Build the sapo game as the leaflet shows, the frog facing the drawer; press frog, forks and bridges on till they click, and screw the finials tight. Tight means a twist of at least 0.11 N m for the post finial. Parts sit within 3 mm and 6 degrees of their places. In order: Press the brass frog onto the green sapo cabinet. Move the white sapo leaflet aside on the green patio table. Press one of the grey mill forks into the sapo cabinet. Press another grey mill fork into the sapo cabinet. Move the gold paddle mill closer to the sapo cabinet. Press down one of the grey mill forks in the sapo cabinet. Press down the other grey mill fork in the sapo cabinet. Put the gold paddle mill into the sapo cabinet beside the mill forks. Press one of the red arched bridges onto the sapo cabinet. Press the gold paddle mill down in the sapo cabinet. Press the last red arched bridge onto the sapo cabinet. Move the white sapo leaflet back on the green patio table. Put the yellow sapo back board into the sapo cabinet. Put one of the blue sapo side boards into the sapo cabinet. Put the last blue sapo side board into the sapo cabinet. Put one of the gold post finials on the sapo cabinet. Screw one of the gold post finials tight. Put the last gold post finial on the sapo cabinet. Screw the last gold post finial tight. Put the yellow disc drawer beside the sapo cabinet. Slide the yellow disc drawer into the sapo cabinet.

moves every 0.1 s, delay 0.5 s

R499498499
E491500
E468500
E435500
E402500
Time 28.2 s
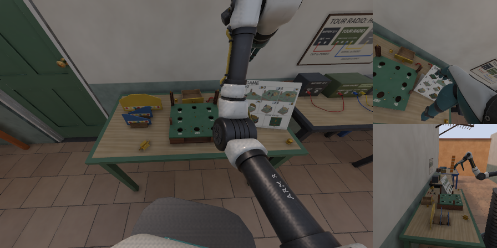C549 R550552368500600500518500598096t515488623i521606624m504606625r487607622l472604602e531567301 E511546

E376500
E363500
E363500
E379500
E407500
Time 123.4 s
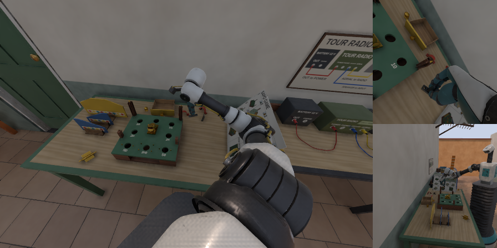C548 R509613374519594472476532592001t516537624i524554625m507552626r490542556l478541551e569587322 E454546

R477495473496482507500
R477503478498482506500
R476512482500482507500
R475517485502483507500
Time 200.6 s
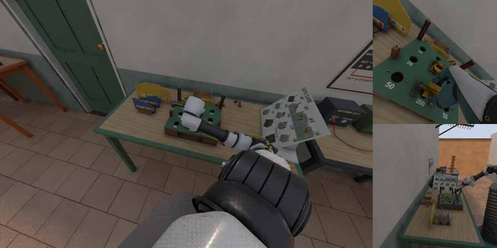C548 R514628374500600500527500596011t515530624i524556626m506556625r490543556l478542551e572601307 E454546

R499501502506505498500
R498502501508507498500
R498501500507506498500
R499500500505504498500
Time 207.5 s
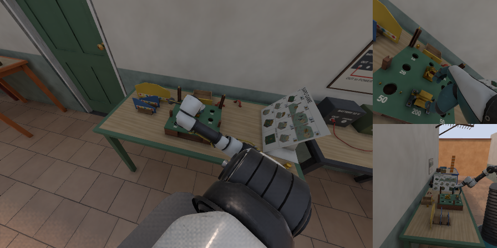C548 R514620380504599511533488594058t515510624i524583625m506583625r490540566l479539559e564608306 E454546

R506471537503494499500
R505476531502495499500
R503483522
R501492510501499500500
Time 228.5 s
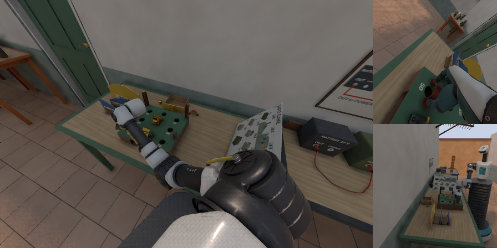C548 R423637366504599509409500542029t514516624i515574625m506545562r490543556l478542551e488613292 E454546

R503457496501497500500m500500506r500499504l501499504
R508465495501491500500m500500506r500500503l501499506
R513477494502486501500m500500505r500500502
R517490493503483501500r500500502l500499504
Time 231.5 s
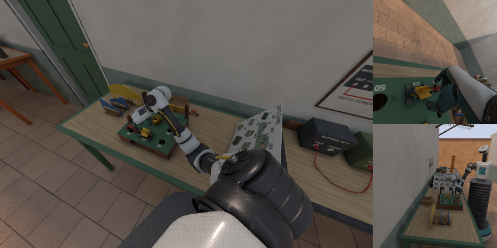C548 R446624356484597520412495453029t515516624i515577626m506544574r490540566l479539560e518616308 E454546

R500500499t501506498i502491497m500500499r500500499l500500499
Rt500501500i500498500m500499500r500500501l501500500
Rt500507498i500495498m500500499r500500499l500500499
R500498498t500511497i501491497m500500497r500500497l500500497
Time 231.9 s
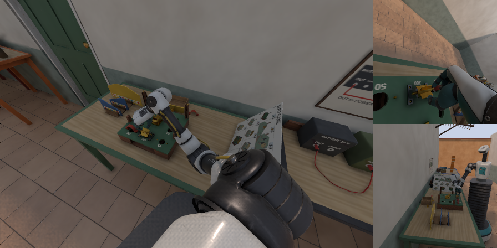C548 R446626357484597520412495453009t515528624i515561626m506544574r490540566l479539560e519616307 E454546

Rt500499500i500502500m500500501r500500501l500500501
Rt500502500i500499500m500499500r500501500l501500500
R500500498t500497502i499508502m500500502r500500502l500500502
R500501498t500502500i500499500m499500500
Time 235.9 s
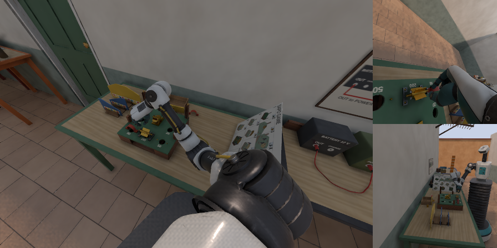C548 R446617356484597520412495453001t515535624i516559626m506544575r490540566l479539560e517614311 E454546

R500504500
R500504499
R500504499
R500504499
R500505499
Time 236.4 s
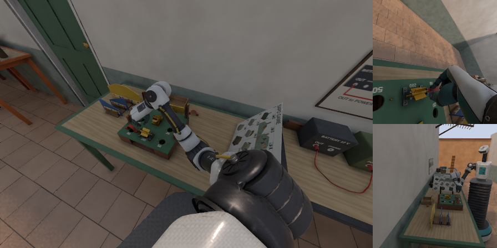C548 R446618356484597520412495453001t515535624i516559626m506544575r490540566l479539560e518614310 E454546

R500505499
R500504499
R500504499
R500504499
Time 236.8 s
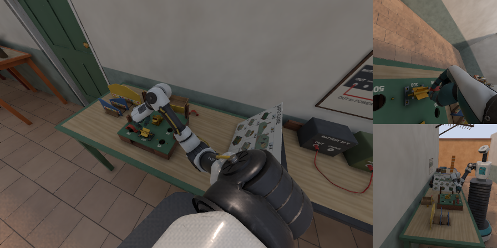C548 R446620356484597520412495453001t515535624i516559626m506544575r490540566l479539560e518615309 E454546

R500504499
R500504498
R500504498
R500504498
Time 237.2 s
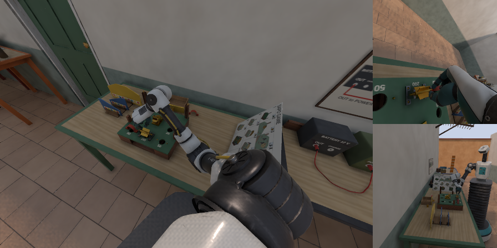C548 R446623356484597520412495453001t515535624i516559626m506544575r490540566l479539560e518615309 E454546

R500504499
R500504498
R499503498
R499502497501500499500
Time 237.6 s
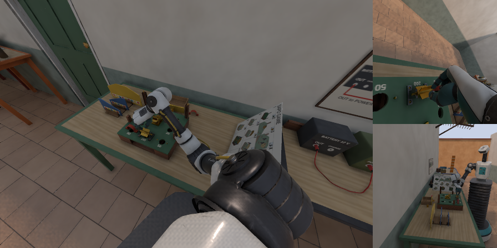C548 R446625356484597520412495453001t515535624i516559626m506544575r490540566l479539560e519616307 E454546

R498500497504500498500
R498499495507501497500
R499500494510500496500
R499500493511500495500
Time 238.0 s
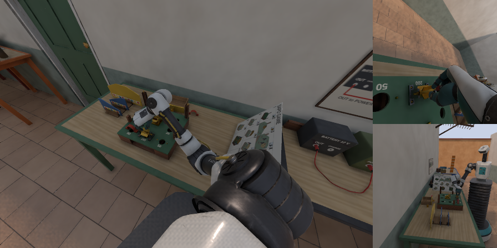C548 R446628356484597520412495453001t515535624i516559626m506544575r490540566l479539560e519617307 E454546

R499500494512500495500
R498500495511500495500t500498501i500501500
R498500496509500496500
R499500497506500497500
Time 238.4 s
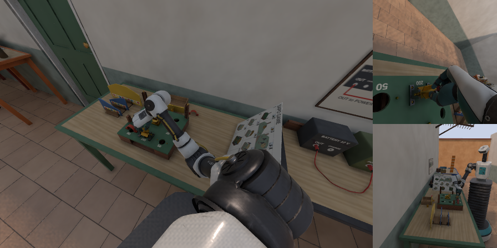C548 R446628355487596526412501453000t515536624i516558626m506544575r490540566l479539560e515619302 E454546

Ri500502500
hold
Rt499498500
hold
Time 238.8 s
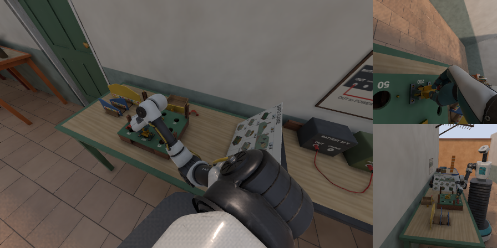C548 R446629354493591541412514454000t515536624i516557625m506544575r490540566l479539560e507621294 E454546

Ri499502501
hold
hold
hold
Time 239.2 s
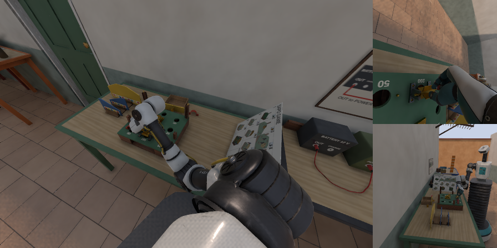C548 R446629354495590544413517455000t515536625i516558625m506544575r490540566l479539560e506622293 E454546

Rt499497501
R500499499499500500500i499503501
R501497500496500502500
R502496501492500504500t499496501
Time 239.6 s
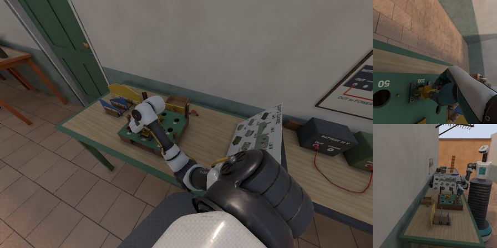C548 R446629354495590544413517455000t515536624i516558625m506544575r490540566l479539560e506622293 E454546

R502496503490500505500
R502497503489499504500i500502500
R501497502490499504500
R501497502491500504500t500498500
R501496501494501503500i500501500
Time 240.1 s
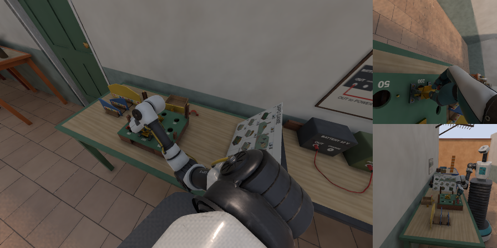C548 R446628354493591541412514454001t515536625i516559626m506544575r490540566l479539560e509621296 E454546

R501494500496500502500
R500491500497500502500t500501500i500499500
R500488500497500502500t501502500
R500485500i500499500
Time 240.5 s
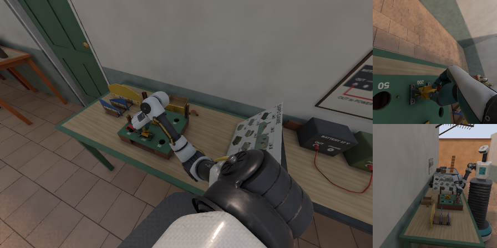C548 R446628355488595527412502452003t514534625i516559626m506544575r490540566l479539560e516618304 E454546

R500481499
R500479499
R500481498500500500500
R500488498
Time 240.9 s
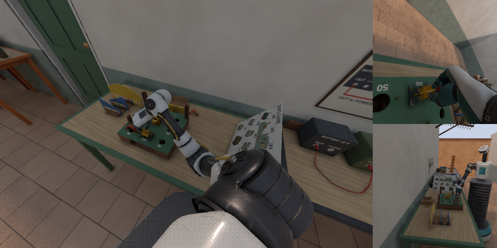C548 R446626355485597521412496453003t515533625i516560626m506544575r490540566l479539560e518617307 E454546

hold
hold
R500496499
R500483499t500488500i499512500
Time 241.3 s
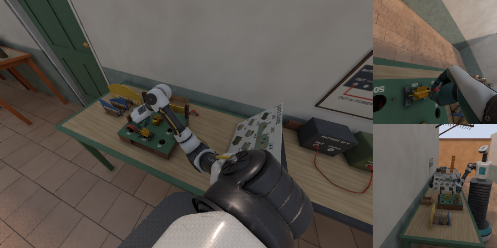C548 R446620356484597520412495453001t515535625i516559626m506544575r490540566l479539560e518615309 E454546

R501469500t500476500i499524500
R507459505500502500500t500475500i500525500
R515458513500505500500t500483499i500516499
R526469524501508499500
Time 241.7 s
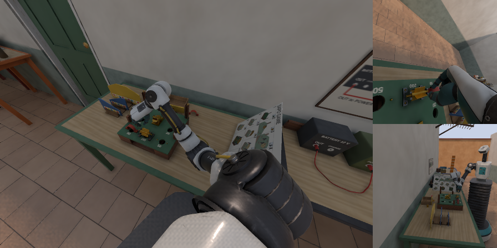C548 R446617355484597520412495453001t515535625i516559626m506544575r490540566l479539560e517614310 E454546

R535484531501510499500
R540495535501511499500
R541499535501512500500
R540499533501512500500
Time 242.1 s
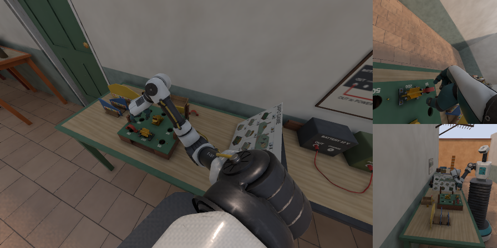C548 R448605357484597520411495454036t515512625i515583626m506544575r490540566l479539560e519607318 E454546

R539499533501512499500
R539499534501512499500
R540499535501512499500
R541497535502512499500
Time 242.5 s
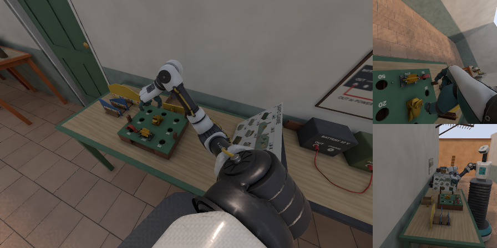C548 R463599371489597523405497468042t515507624i515586625m506544575r490540566l479539560e538598326 E454546

R541496535502511499500
R540497534501511500500
R540498534501512500500
R541498535502512499500
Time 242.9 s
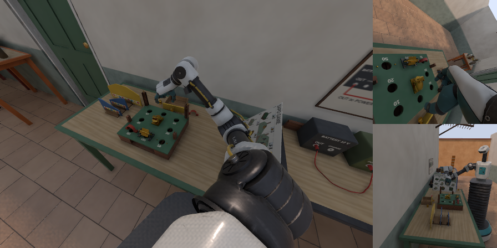C548 R479600385494597525401498484042t515507624i515586625m506544575r490540566l479539560e556588328 E454546

R541500535502512499500
R538508534501511499500
R533519530501510499500
R522535519501507499500
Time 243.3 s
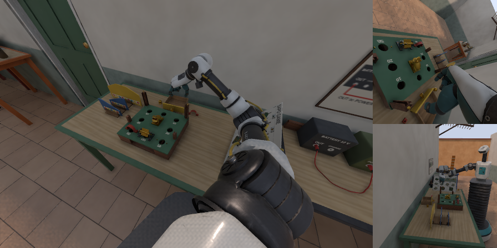C548 R496599400499596527400499501042t515507624i515586625m506544575r490540566l479539560e566577329 E454546

R512548509501504499500
R504553501
R500553498
R499551498
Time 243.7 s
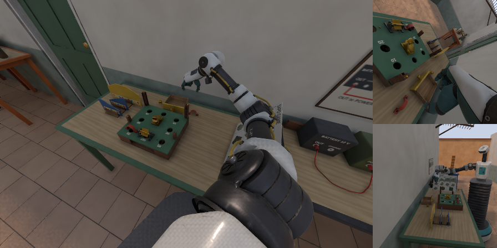C548 R513602415504596528401499517042t515507624i515586625m506544575r490540566l479539560e566576329 E454546

R499549498
R500541498
R500531498
R499516498
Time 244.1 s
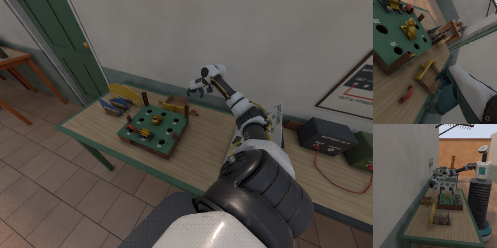C548 R518621419506596528402500522042t515507624i515586625m506544575r490540566l479539560e564584327 E454546

R499504498
hold
hold
hold
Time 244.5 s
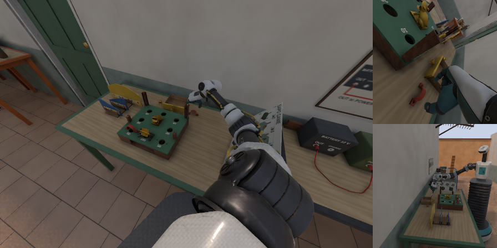C548 R518641419506596528402500522042t515507624i515586625m506544575r490540566l479539560e558591325 E454546

hold
R500497499
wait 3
R501510501
R501522505
R501528508
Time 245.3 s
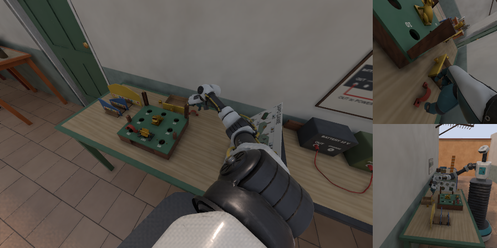C548 R517644419506596529402500522042t515507624i515586625m506544575r490540566l479539560e558592325 E454546

R501525508
R500515503
hold
hold
R501497498
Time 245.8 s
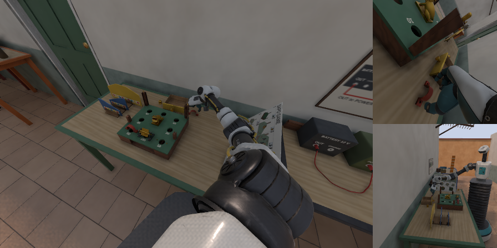C548 R518650421506596528402500522042t515507624i515586625m506544575r490540566l479539560e550594326 E454546

hold
hold
Rt500506500i500494500
hold
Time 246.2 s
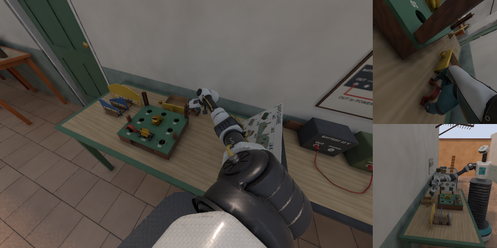C548 R518656422506596529402500522042t515507624i515586625m506544575r490540566l479539560e546594327 E454546

Rt500506500i500494500
Rt500504500i500495500
Rt500503500i500495500
Rt500503500i500495500
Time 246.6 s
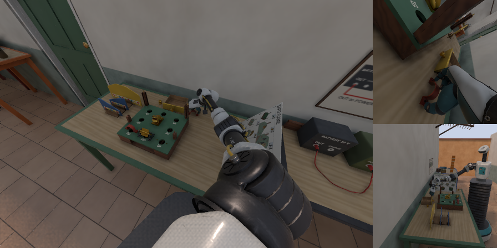C548 R518656423506596529402500522042t515507624i515586625m506544575r490540566l479539560e546594328 E454546

Rt500504500i500496500
Rt500504500i500501500
Ri500496500m500500499r500500499
Rt500509499i501489499m500500497r500500497l500500498
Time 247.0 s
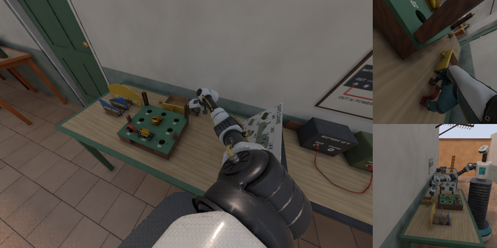C548 R518656423506596529402500522031t515514624i515578625m506544575r490540566l479539560e546594328 E454546

Rt501515498i502482497
Rt501516497m500500497r500500497l501500497
R500490498t501519497i502482496m500500497r500500497
R501477498m500500497r500500497l501501497
R500461501m500500497r500500497
R498450504500500501500m500500497r500500497l500500498
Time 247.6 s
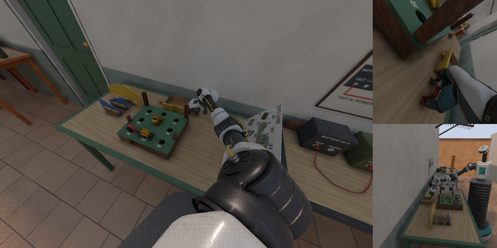C548 R518656423506596529402500522027t515517624i515574625m506544573r490540565l479539559e546594328 E454546

R496444505m500500497r500500497l500500498
R495443504500499501500
R497443503500499501500m500500497r499501498l500501498
R498444501
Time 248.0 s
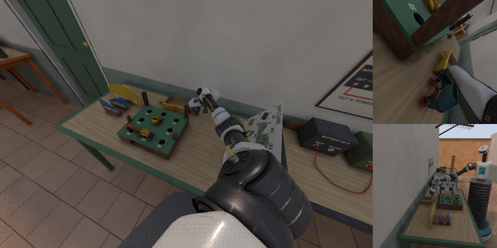C548 R518650423507596529402500522026t515518624i515574625m506544569r491540561l479540555e550592327 E454546

R499444497
R500445494m500501499r500501499l500501499
R497448489500499498500
R489454484501498496500
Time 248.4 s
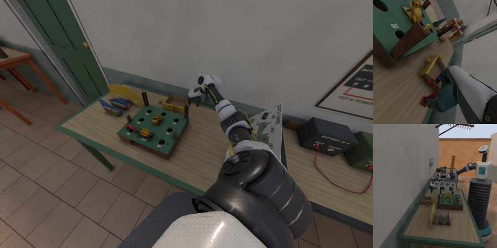C548 R517629425505596529402499521026t515518624i515574625m506544566r491540558l479540553e552585331 E454546

R478472478502496494500m500501499r500502499
R466494475502494493500
R459513472502492493500
R457519471503492494500
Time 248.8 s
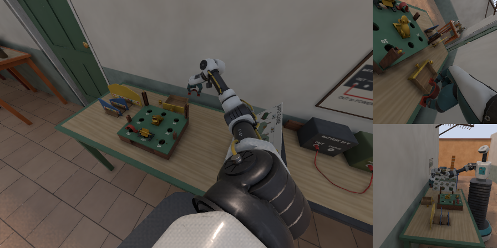C548 R516607425505596529402499521026t515518624i515574625m506544563r490541557l478541552e555579333 E454546

R458518469504493495500
R459516465504493496500
R460514462504494498500
R462512460504495499500
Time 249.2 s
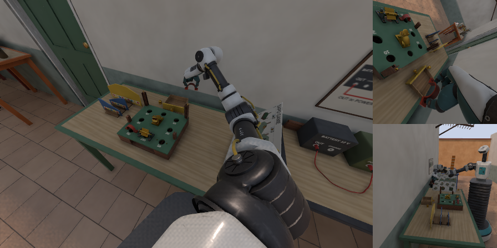C548 R506599417511594532401507514027t515518624i515574625m506545562r490543556l478542551e552583332 E454546

R465509458505496500500
R467504456505496501500
R471500453505498502500
R475497451505500504500
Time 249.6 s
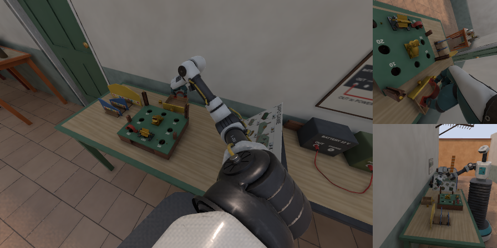C548 R489607404514591538401513505027t515518624i515574625m506545562r490543556l478542551e545596327 E454546

R481494448505501506500
R485492446505503508500
R492493447502506509500
R498499451499510509500
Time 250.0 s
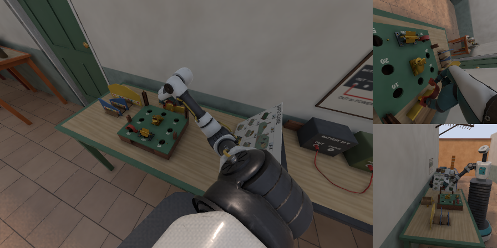C548 R475610387511588545401513500027t515518624i515574625m506545562r490543556l478542551e537608318 E454546

R503511460495513507500
R504527471491514504500
R505538481488514502500
R504541487488513500500
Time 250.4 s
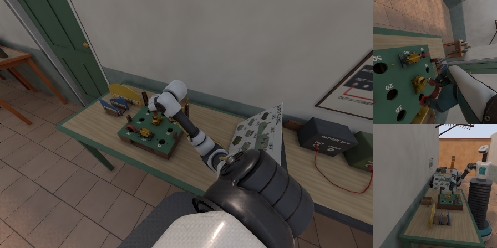C548 R468609369505586551400505503027t515518624i515574625m506545562r490543556l478542551e532617307 E454546

R504537488489512499500
R503530488491510499500
R503520490495507499500
hold
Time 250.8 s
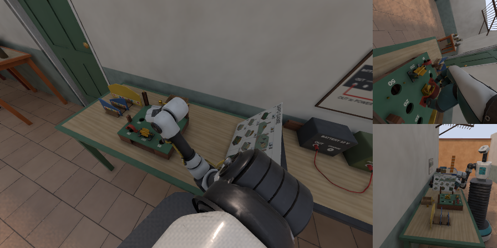C548 R468616352505590543403495522027t515518624i515574625m506545562r490543556l478542551e526628284 E454546

R500501498
R499498500500500500500
hold
hold
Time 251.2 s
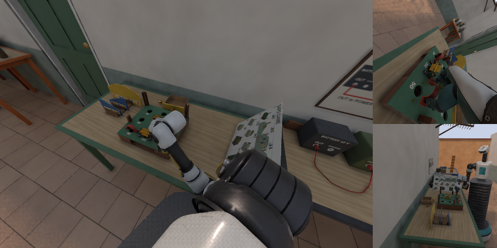C548 R470631347511595528407500537027t515518624i515574625m506545562r490543556l478542551e526630274 E454546

hold
hold
R499499499
hold
